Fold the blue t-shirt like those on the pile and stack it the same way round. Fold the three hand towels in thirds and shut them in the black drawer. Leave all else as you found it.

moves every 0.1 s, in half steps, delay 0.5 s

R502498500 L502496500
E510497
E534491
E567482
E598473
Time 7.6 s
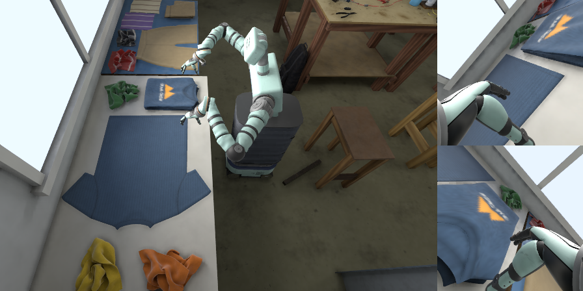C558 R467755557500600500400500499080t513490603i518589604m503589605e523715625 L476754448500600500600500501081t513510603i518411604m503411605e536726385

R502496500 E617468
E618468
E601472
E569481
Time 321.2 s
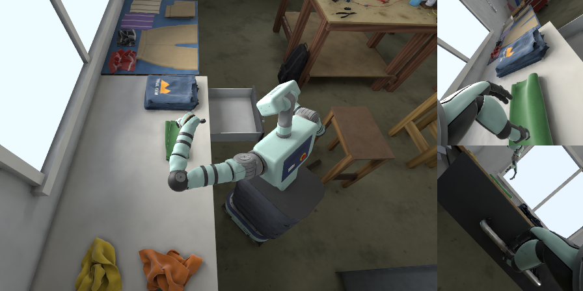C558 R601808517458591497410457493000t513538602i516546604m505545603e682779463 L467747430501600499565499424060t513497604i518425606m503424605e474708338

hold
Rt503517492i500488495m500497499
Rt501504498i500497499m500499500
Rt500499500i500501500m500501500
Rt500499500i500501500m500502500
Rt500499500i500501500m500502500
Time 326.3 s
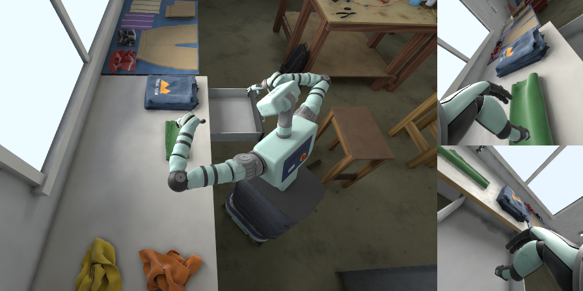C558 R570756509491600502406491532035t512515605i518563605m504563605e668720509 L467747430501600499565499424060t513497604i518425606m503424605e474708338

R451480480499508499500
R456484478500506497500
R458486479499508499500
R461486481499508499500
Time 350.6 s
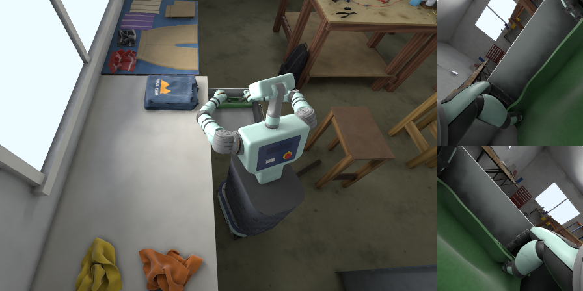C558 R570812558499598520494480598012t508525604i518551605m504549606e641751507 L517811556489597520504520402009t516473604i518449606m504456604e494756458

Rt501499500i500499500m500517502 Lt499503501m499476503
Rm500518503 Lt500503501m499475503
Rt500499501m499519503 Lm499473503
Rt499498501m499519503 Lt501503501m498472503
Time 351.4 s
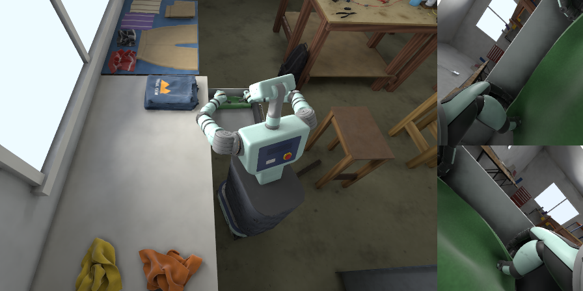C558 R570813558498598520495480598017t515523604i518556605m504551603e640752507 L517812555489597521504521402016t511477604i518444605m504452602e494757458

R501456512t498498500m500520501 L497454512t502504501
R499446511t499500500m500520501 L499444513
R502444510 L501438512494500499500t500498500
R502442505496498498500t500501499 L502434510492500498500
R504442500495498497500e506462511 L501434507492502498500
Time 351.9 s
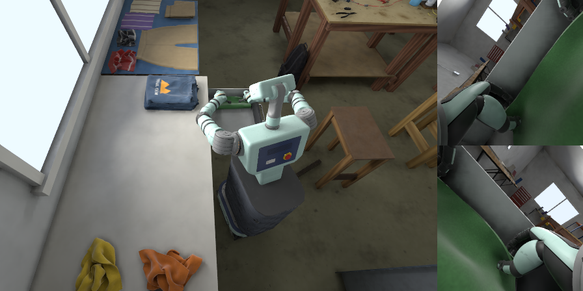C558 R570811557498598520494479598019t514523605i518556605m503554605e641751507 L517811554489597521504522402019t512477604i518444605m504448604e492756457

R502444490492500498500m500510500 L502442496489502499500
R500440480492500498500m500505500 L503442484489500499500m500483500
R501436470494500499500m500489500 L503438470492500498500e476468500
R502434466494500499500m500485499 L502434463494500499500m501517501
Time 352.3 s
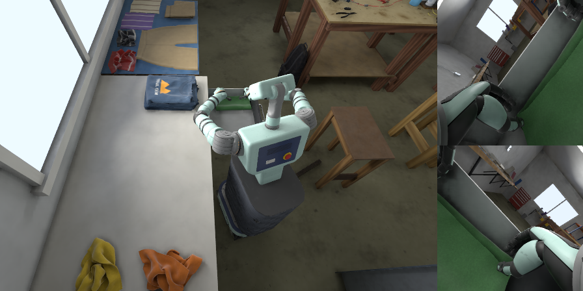C558 R569801557498598521494479598024t513522605i518556605m503561606e643746509 L517801554489597521504521402024t513479605i518444605m503442606e489752458

R501434465494500499500m500487499 L502436463494500499500m501522500
R502442468494500499500 L500442467493500497500m501519499
R502446468494500499500 L499444469492500494500
R503448466494500499500 L500444467494498493500
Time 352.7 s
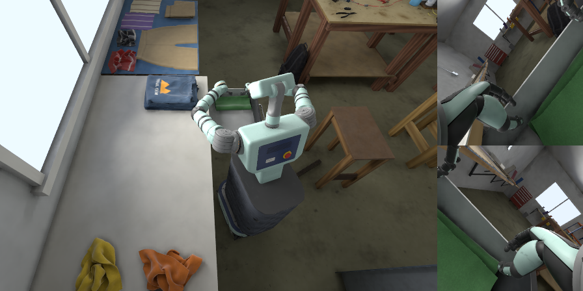C558 R570790555499599516493484598028t513523604i518556605m503571606e646739510 L517789553489598515504515401032t513478605i518444605m502421605e484746458

R503448466494500499500 L502444463494498493500
R502448463494500499500 L502444461494500495500
R502448463494500499500 L502448461494500495500
R502452463494500499500 L504452462494500495500
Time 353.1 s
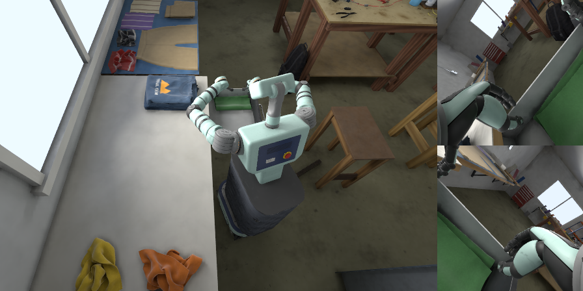C558 R570779548499599513493487599021t513523604i518556605m503557605e647734511 L517778546490599511504511401023t513478605i518444605m503441605e480741457

R503456464494500499500 L503454464494500495500
R503460466 L503458466494500493500
R502464468496500498500 L504462467
R502472472 L501470474497500497500
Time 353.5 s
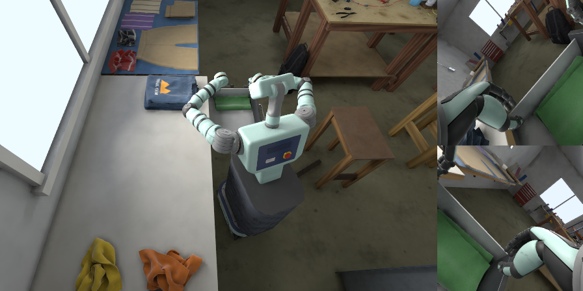C558 R571768541499600508493492599020t513523604i518556605m503556605e648728511 L517768539495600507505507400021t513477605i518444605m503444605e475736454

R500484485496500498500 L500482487
R500494496
hold
hold
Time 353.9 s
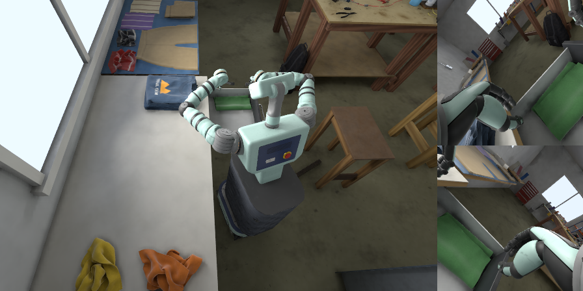C558 R571759533500600505493495600020t513523604i518556605m503556605e648721512 L518759531499600503505503400021t513477605i518444605m503444605e471731452

L502496496
Rt500496500i500504500m500504500 L500496496t500502499i500498500m500498500
R505492498502498501500t500491500i500509500m500509500 L489494486502496501500t500508499i500492500m500492500
R512488499504494502500t500491500i500509500m500509500 L477490474502494501500t500509500i500491500m500491500
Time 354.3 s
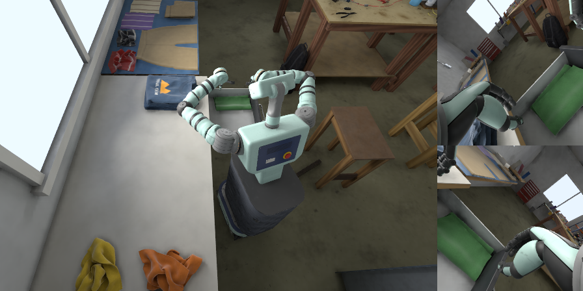C558 R571756530501600502493498600020t513523604i518556605m503556605e648717512 L518755528501600502505502400021t513477605i518444605m503444605e469729451

R517486497504492502500 L469486466502492501500i500493500
R517484497504492502500 L465484462504490502500
R516482499504490500500 L461484460504490500500
R517482497504490500500 L458484457503490499500
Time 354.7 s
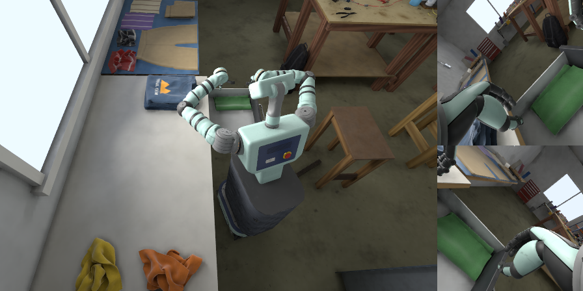C558 R571756530501600502493498600022t513522604i518557605m503557605e648717512 L518755528500600502505502400021t513478605i518444605m503443605e469729451

R519482498504490502500 L457482456502488501500
R519482498504490502500 L457480456504488502500
R521482498504490500500 L457482456504490502500
R520482500504490500500 L456484453504490502500
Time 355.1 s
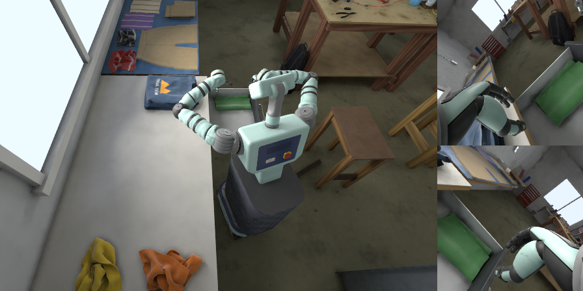C558 R575753530499600505487495599039t513513604i518565605m503565605e654717510 L510753521499600505512505401039t513486605i518435605m503435605e461727442

R520482500504490502500 L457484454504488502500
R520482500504488502500 L460482457502488501500
R518482499504490500500 L461482460502490501500
R518484499504492500500 L462484463502490501500
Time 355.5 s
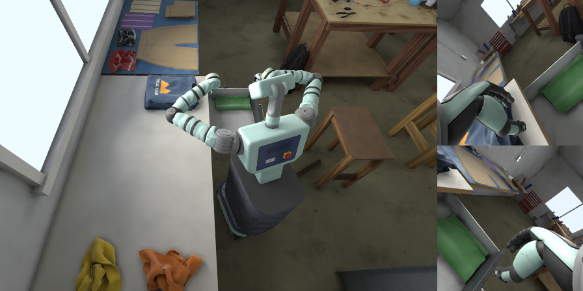C558 R578751530498600508480492598040t513513604i518566605m503566605e659717508 L502750513499600508520508402039t513487605i518435605m503435605e455724434

R516486499504492502500 L465484466502490501500
R513486500504492502500 L469484468502492501500
R509492500 L481488480502496501500
hold
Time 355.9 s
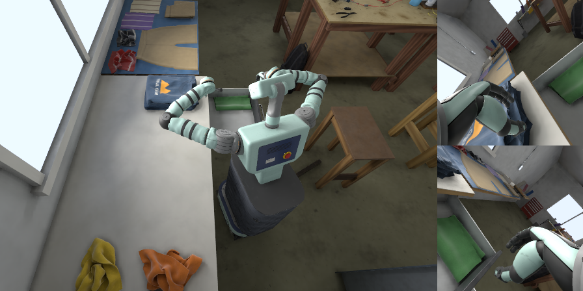C558 R583747531496599511471488595040t513513604i518566605m503566605e666716504 L491746502497599511529511405039t513487605i518435605m503435605e449719419

hold
R501496498
hold
L502496496
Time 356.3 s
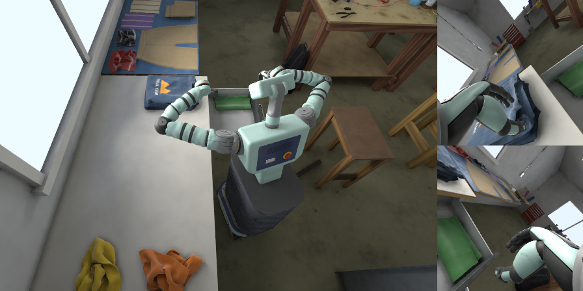C558 R586745531495599514466486593040t513513604i518566605m503566605e670716502 L484744496496599512534513407039t513487605i518435605m503435605e447716411

hold
R503498499 L503496497
R503498499
hold
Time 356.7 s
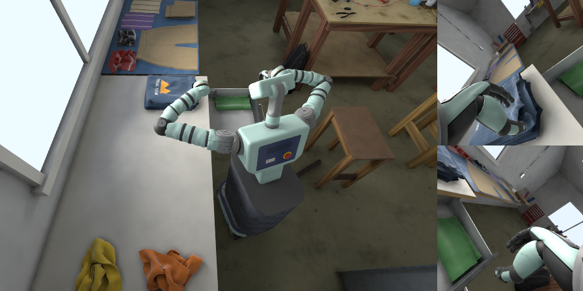C558 R586744531495599514466485593040t513513604i518566605m503566605e671715502 L483744495496599512535513407039t513487605i518435605m503435605e447716410

hold
B500500501
B500500505
B500500510
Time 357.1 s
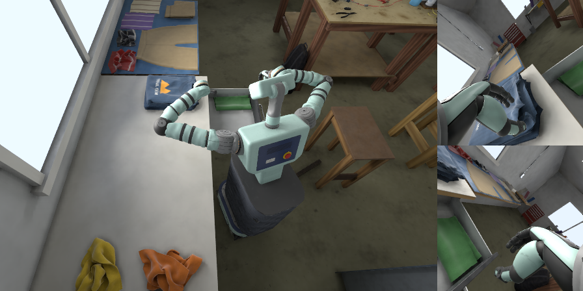C558 R586744531495599514466485593040t513513604i518566605m503566605e671715502 L484743495496599512535513407039t513487605i518435605m503435605e447715410

B501500516
B501500523
B500500529
B500500534
B500501539
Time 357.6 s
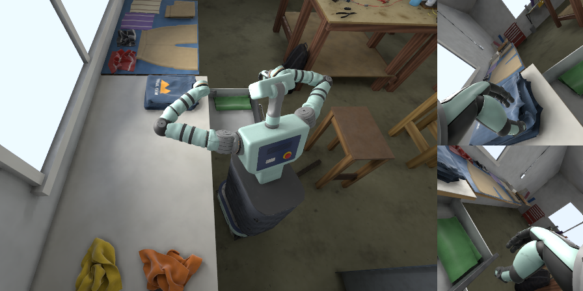C558 R585744531495599514465485592040t513513604i518566605m503566605e670715502 L483743494496599512536513407039t513487605i518435605m503435605e447715409

B500501545
B501500550
B501500554
B500500559
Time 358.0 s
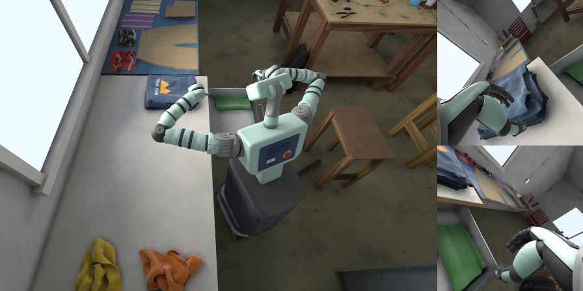C558 R572744531494599513456485589040t513513604i518566605m503566605e659715510 L474743484495599512544513411039t513487605i518435605m503435605e445715396

B500501563
B501501567
B501500570
B500500573
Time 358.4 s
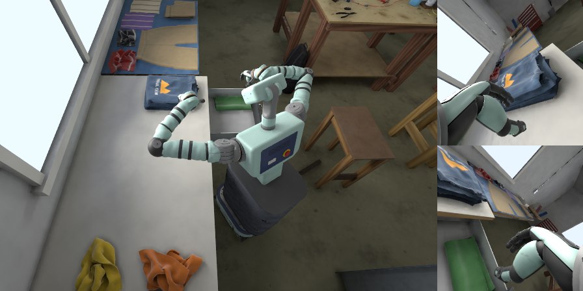C558 R554744528492599512445485583040t513513604i518566605m503566605e646715517 L462743469493599511555513417039t513487605i518435605m503435605e445715381

B500501576
B501501578
B501500581
B501500583
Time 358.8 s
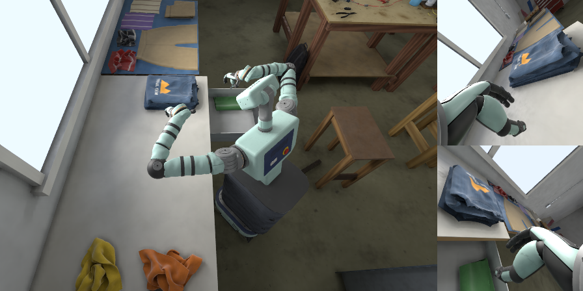C558 R527744519490599511430485570040t513513604i518566605m503566605e620715526 L449743443491599510570513430039t513487605i518435605m503435605e449715354

B501501583
R504496499 B501501584
B500501584
B500501584
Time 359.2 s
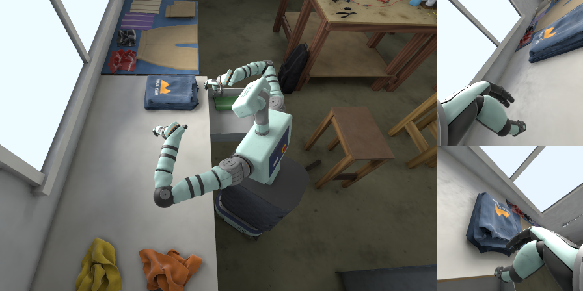C558 R495744499488599507414485549040t513513604i518566605m503566605e578715530 L439743405489599507586513451039t513487605i518435605m503435605e465715316

B501500584
B501500583
B501501580
B501501579
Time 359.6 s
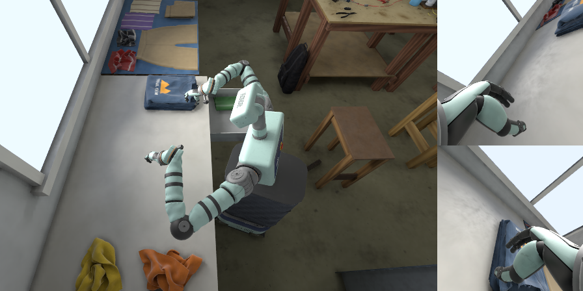C558 R472744476486599504405486529040t513513604i518566605m503566605e551715526 L439743372488599504595513472039t513487605i518435605m503435605e482715294

B500501577
B500501574
B501500571
B501500568
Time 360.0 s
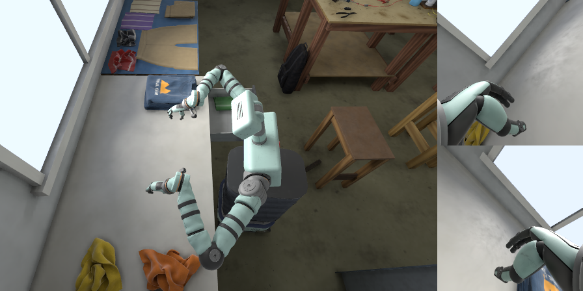C558 R454744444486599501401486503040t513513604i518566605m503566605e517715513 L448743335487599501599513497039t513487605i518435605m503435605e509715271

B500500564
B500500560
B501501556
B501501551
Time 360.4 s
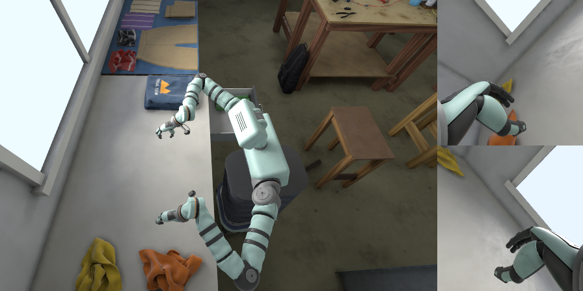C558 R445744412486599497403485480040t513513604i518566605m503566605e490715493 L465743304487599498597513520039t513487605i518435605m503435605e539715256

B500500546
B500500541
B500500535
B500500530
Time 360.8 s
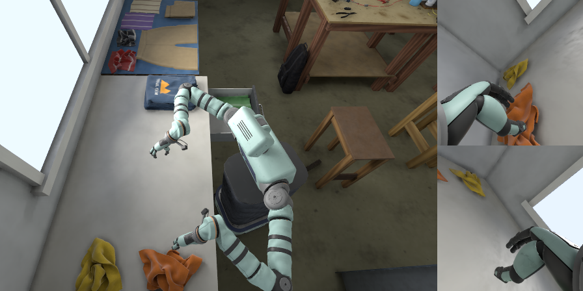C558 R443744384487599495409485462040t513513604i518566605m503566605e471715472 L483743283488599496591513538039t513487605i518435605m503435605e566715250

B500500524
B500500518
B501500513
B501500507
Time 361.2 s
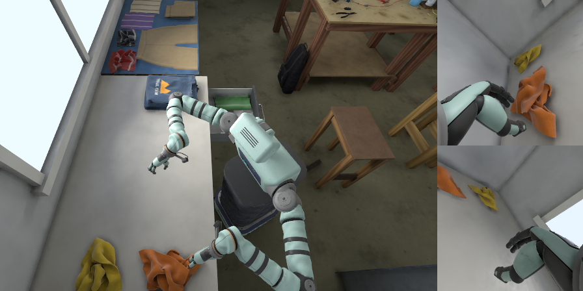C558 R445744363487599493415485449040t513513604i518566605m503566605e458715452 L500743269488599494585513551039t513487605i518435605m503435605e590715249

hold
hold
hold
E503493
